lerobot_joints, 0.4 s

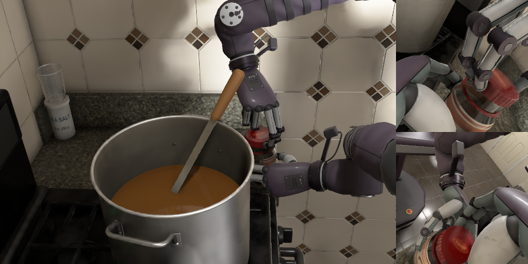R joints 4 31 9 77 9 89 -114, 558 -219 1045, 1 0 -100, -49 87 0, 56, tips 16 5 140, 23 75 141, 5 77 141, -9 36 58, -23 36 52. L joints -9 58 41 116 30 -70 18, 562 -218 972, 47 -81 -35, -87 -50 0, 63, tips 15 -4 140, 23 -80 141, 7 -83 140, -9 -36 58, -23 -36 52. Torso joints 521. Camera 581 674 1668, 11 -82 -57, -99 -10 -5
{"right_j1.pos": 4.3, "right_j2.pos": 30.6, "right_j3.pos": 9.4, "right_j4.pos": 76.6, "right_j5.pos": 9.1, "right_j6.pos": 89.2, "right_j7.pos": -113.5, "right_grip.pos": 49, "right_thumb_x.pos": 16.4, "right_thumb_y.pos": 5.3, "right_thumb_z.pos": 139.9, "right_index_x.pos": 23.3, "right_index_y.pos": 75.4, "right_index_z.pos": 140.9, "right_middle_x.pos": 5.4, "right_middle_y.pos": 77.2, "right_middle_z.pos": 140.6, "right_ring_x.pos": -8.9, "right_ring_y.pos": 36.0, "right_ring_z.pos": 57.9, "right_little_x.pos": -22.8, "right_little_y.pos": 35.9, "right_little_z.pos": 52.1, "left_j1.pos": -9.4, "left_j2.pos": 57.6, "left_j3.pos": 41.0, "left_j4.pos": 116.0, "left_j5.pos": 30.0, "left_j6.pos": -69.7, "left_j7.pos": 18.5, "left_grip.pos": 55, "left_thumb_x.pos": 14.7, "left_thumb_y.pos": -3.7, "left_thumb_z.pos": 140.0, "left_index_x.pos": 23.3, "left_index_y.pos": -80.3, "left_index_z.pos": 140.5, "left_middle_x.pos": 6.6, "left_middle_y.pos": -82.5, "left_middle_z.pos": 140.2, "left_ring_x.pos": -8.9, "left_ring_y.pos": -36.3, "left_ring_z.pos": 57.8, "left_little_x.pos": -22.8, "left_little_y.pos": -36.0, "left_little_z.pos": 52.3, "t1.pos": 520.7}

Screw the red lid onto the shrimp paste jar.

{"right_j1.pos": 4.0, "right_j2.pos": 30.6, "right_j3.pos": 9.5, "right_j4.pos": 75.8, "right_j5.pos": 8.7, "right_j6.pos": 90.5, "right_j7.pos": -113.3, "right_grip.pos": 36, "right_thumb_x.pos": 15.5, "right_thumb_y.pos": 20.3, "right_thumb_z.pos": 138.9, "right_index_x.pos": 22.7, "right_index_y.pos": 68.8, "right_index_z.pos": 139.8, "right_middle_x.pos": 5.6, "right_middle_y.pos": 69.4, "right_middle_z.pos": 139.4, "right_ring_x.pos": -8.8, "right_ring_y.pos": 35.3, "right_ring_z.pos": 58.1, "right_little_x.pos": -22.7, "right_little_y.pos": 35.7, "right_little_z.pos": 52.3, "left_j1.pos": -9.3, "left_j2.pos": 57.6, "left_j3.pos": 41.0, "left_j4.pos": 116.0, "left_j5.pos": 29.8, "left_j6.pos": -69.6, "left_j7.pos": 18.5, "left_grip.pos": 42, "left_thumb_x.pos": 16.0, "left_thumb_y.pos": -43.4, "left_thumb_z.pos": 132.1, "left_index_x.pos": 21.4, "left_index_y.pos": -58.5, "left_index_z.pos": 135.9, "left_middle_x.pos": 5.6, "left_middle_y.pos": -60.4, "left_middle_z.pos": 134.5, "left_ring_x.pos": -8.9, "left_ring_y.pos": -36.3, "left_ring_z.pos": 57.8, "left_little_x.pos": -22.8, "left_little_y.pos": -36.1, "left_little_z.pos": 52.2, "t1.pos": 520.6}
